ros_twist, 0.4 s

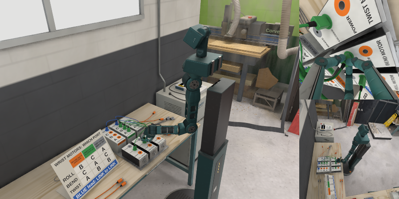R 380 116 113, 43 -3 -90, -41 88 -23, 10, tips 0 -20 152, -1 0 149, -17 10 152. Base. Camera -559 1183 1252, 56 -67 -48, -78 -63 -2

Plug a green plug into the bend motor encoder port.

twist: {linear: {x: 0.003, y: -0.001, z: -0.006}, angular: {x: 0.00, y: 0.00, z: 0.00}}
gripper: {position: 0.010}
thumb: {thumb_x: 0.000, thumb_y: 0.017, thumb_z: -0.010}
index: {index_x: -0.015, index_y: -0.008, index_z: -0.015}
middle: {middle_x: 0.015, middle_y: -0.010, middle_z: -0.015}
cmd_vel: {linear: {x: 0.000, y: 0.000}, angular: {z: 0.000}}
